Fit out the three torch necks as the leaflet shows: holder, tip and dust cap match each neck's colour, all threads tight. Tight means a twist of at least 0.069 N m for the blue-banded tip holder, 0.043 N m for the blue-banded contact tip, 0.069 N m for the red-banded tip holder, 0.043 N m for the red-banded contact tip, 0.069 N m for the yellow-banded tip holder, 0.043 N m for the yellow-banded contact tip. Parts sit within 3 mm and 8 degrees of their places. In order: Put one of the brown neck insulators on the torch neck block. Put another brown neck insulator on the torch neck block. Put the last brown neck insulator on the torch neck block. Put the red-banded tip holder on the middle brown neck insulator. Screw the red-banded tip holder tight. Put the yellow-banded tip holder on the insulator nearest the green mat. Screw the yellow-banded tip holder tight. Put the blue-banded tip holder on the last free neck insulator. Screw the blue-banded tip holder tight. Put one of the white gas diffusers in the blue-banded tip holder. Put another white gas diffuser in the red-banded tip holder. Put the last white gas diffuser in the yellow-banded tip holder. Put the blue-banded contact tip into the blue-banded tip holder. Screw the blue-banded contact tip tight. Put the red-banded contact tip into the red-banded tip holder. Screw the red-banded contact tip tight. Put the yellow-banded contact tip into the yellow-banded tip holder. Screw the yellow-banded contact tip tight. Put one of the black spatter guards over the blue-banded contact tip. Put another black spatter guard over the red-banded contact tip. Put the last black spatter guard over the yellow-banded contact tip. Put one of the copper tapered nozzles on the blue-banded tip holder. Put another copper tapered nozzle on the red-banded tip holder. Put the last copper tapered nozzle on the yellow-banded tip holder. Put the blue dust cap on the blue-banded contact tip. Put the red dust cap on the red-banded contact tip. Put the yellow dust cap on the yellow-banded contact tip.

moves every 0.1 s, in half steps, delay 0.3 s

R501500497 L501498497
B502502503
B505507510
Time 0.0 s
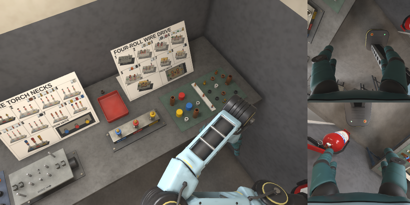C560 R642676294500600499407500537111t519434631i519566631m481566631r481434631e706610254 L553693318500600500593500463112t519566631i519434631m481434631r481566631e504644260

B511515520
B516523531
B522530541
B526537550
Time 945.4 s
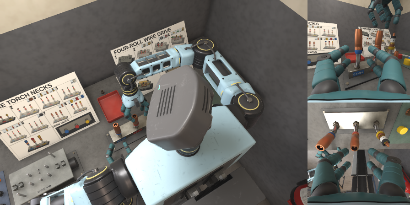C560 R483719364511597477589501545042t519471631i519529631m481529631r481471631e551669399 L458746334490478597599500511042t519529631i519470632m481471631r481529631e412705265

R596512584499512498500
R591528582501512497500
R586546580501510497500
R581562574501510497500
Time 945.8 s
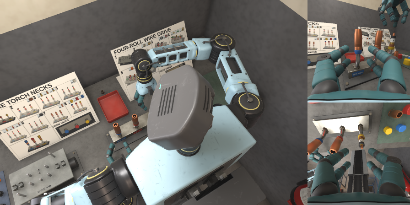C560 R496719376509597476592501539042t519471631i519529631m481529631r481471631e569669401 L458746334490478597599500511042t519529631i519470632m481471631r481529631e412705265

R576572569502510499500
R571578563502512499500
R567582558502512499500
R552588543502512499500
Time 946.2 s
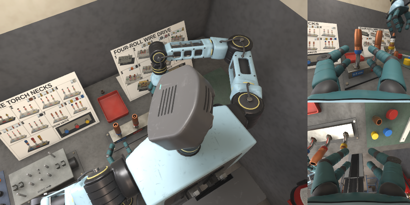C560 R511727390508597475594500533042t519471631i519529631m481529631r481471631e583672400 L458746334490478597599500511042t519529631i519470632m481471631r481529631e412705265

R537592530502510499500
R522586514502508499500
R512576503
R506558499
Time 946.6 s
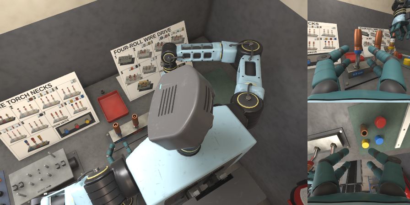C560 R520741398507597475596500527042t519471631i519529631m481529631r481471631e590676397 L458746334490478597599500511042t519529631i519470632m481471631r481529631e412705265

R504542498e496508500
R502524499
hold
hold
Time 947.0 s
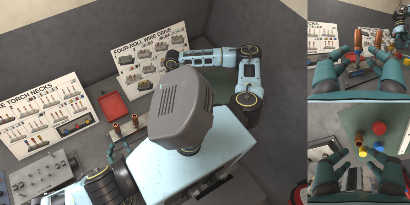C560 R522751399507597475597499525042t519471631i519529631m481529631r481471631e590680397 L458746334490478597599500511042t519529631i519470632m481471631r481529631e412705265

hold
hold
hold
hold
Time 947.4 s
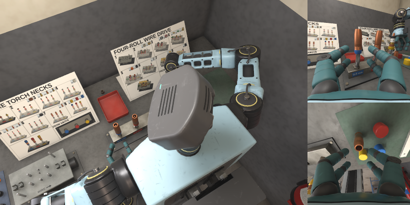C560 R521754399507597475597500525042t519471631i519529631m481529631r481471631e590680397 L458746334490478597599500511042t519529631i519470632m481471631r481529631e412705265

R499498498
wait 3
R501500497
R501504497
R501510497
R501514497
R501514497
R501514497
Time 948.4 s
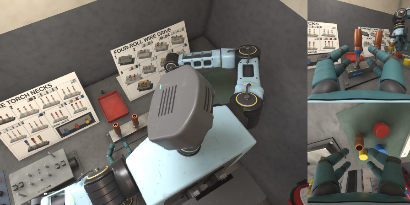C560 R521754399507597475597500525042t519471631i519529631m481529631r481471631e590680397 L458746334490478597599500511042t519529631i519470632m481471631r481529631e412705265

R501514497
R501514497
R502514499
R500514500
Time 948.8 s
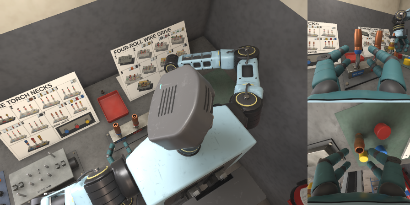C560 R521757399507597475597500525042t519471631i519529631m481529631r481471631e589681397 L458746334490478597599500511042t519529631i519470632m481471631r481529631e412705265

R500514500
R500514500
R502514499
R502512499
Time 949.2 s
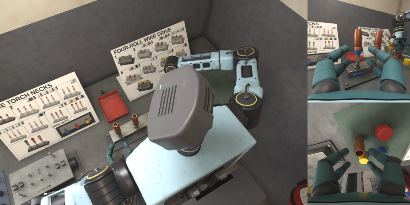C560 R521759399507597475597500525042t519471631i519529631m481529631r481471631e588682397 L458746334490478597599500511042t519529631i519470632m481471631r481529631e412705265

R502512499
R501510497
R501508497
hold
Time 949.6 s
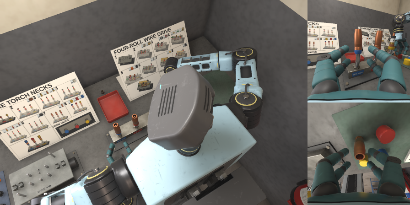C560 R521762399507597475597500525042t519471631i519529631m481529631r481471631e588683397 L458746334490478597599500511042t519529631i519470632m481471631r481529631e412705265

hold
hold
hold
hold
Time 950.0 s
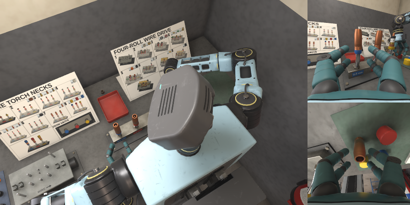C560 R521763399507597475597500525042t519471631i519529631m481529631r481471631e588683397 L458746334490478597599500511042t519529631i519470632m481471631r481529631e412705265

R502500499
R504500500
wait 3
Rt500504500i500495500m500495500r500505500
hold
Rt500504500
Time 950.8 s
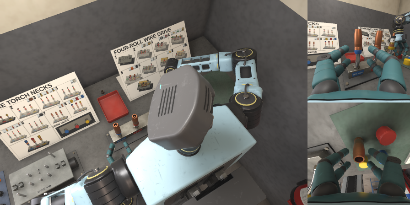C560 R522763399507597475597500525042t519471631i519529631m481529631r481471631e588683396 L458746334490478597599500511042t519529631i519470632m481471631r481529631e412705265

Rt500504500i500495500m500495500r500505500
Rt500504500i500495500m500495500r500504500
Rt500504500r500504500
Rt500504500i500496500m500496500r500504500
Rt500504500i500495500m500496500r500504500
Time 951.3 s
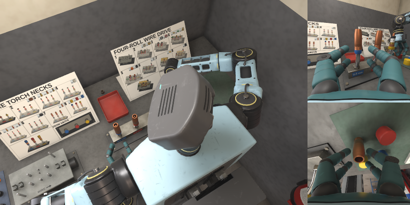C560 R522763399507597475597500525029t519477631i519523631m481522631r481478631e588683396 L458746334490478597599500511042t519529631i519470632m481471631r481529631e412705265

Rt500504500i500498500m500496500r500504500
Rt500499500i500501500m500496500r500504500
Rm500496500r500504500
Rm500496500r500504500
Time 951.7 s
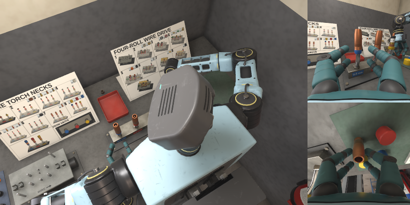C560 R522763399507597475597500525024t519480631i519520631m481518631r481482631e588683396 L458746334490478597599500511042t519529631i519470632m481471631r481529631e412705265

Rm500496500r500504500
Rm500496500r500504500
Rm500496500r500504500
Rm500496500r500499500
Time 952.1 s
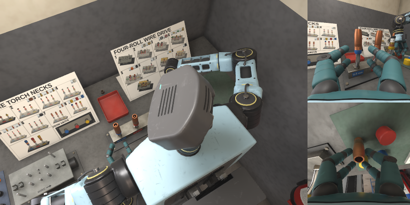C560 R522763399507597475597500525026t519479631i519521631m481514631r481486631e588683396 L458746334490478597599500511042t519529631i519470632m481471631r481529631e412705265

Rt500503500i500495499m500497499r500503499
Rt500508498i500487496m500490496r500510496
Rt500504500i500495500m500496500r500504500
Rt500499500i500501500r500502501
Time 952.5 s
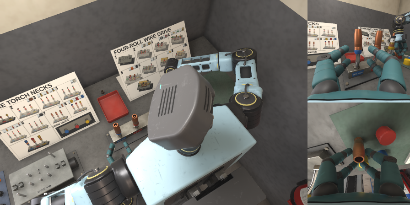C560 R522763399507597475597500525026t519479631i519521631m481509631r481489631e588683396 L458746334490478597599500511042t519529631i519470632m481471631r481529631e412705265

Rm500498501r500502501
Rr500504501
Rt500504499i500493498m500496498r500504498
Rt500509497i500485495m500489494r500511494
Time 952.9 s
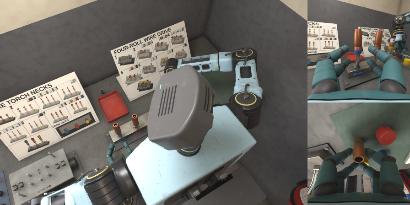C560 R522763399507597475597500525025t519479631i519521631m481506631r481492631e588683396 L458746334490478597599500511042t519529631i519470632m481471631r481529631e412705265

Rt500513496i500479493m500482490r500517490
Rt500513495i500480492m500482490r500517490
hold
hold
Rt500512496
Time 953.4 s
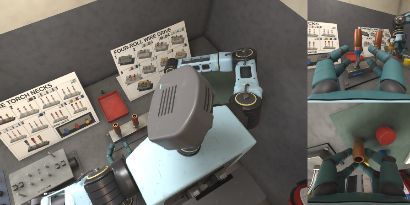C560 R522763399507597475597500525021t519481630i519518631m481505630r481494630e588683396 L458746334490478597599500511042t519529631i519470632m481471631r481529631e412705265

hold
R501492497
R501486497
R499470498
R500454500
R500430500500496500500
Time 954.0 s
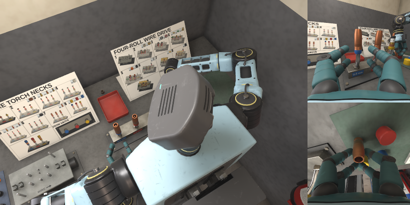C560 R522762399507597475597500525020t519481630i519518631m481505630r481494630e588683396 L458746334490478597599500511042t519529631i519470632m481471631r481529631e412705265

R502412499500492500500
R502392499500488500500
R502380499498486501500
R501370497497486499500
